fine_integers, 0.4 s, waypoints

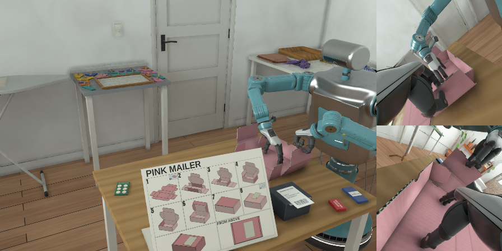R 569 -7 16, 1 2 -100, 11 99 3, 96, tips 16 -9 123, 21 106 124, 4 106 125. L 568 144 117, 1 -10 -99, -6 99 -10, 0, tips 17 -32 107, 20 -47 107, 7 -46 62. Base. Camera 1643 997 801, -47 -78 -41, -86 51 1
56920,-723,1551,1795,31254,397,9600,1566,-932,12295,2097,10597,12405,401,10602,12544,56822,14439,11709,-886,31298,-1635,0,1678,-3220,10739,2016,-4720,10692,670,-4551,6245,0,0,0

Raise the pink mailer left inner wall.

56748,-819,598,1771,31349,89,9600,1559,-767,12297,2094,10595,12400,485,10706,12605,56872,14441,11626,-848,31311,-1695,507,1715,-2714,10850,1890,-5158,10814,669,-4555,6239,45,2,1
